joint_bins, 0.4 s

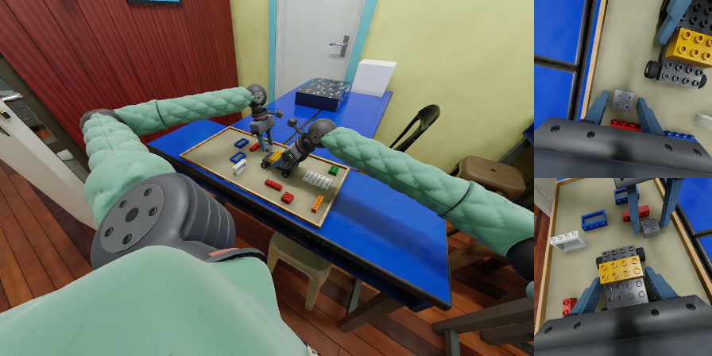R joints 79 -9 -86 95 86 -55 -11, 471 507 795, -24 62 -75, 93 36 0, 74. L joints 111 104 -109 119 98 -85 127, 501 635 780, 9 -24 -97, -93 -36 0, 48. Torso joints 455. Camera 106 76 1219, 42 60 -68, 82 -58 0

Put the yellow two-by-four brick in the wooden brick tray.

127 130 128 130 128 128 127 172 129 128 135 129 132 121 130 112 128
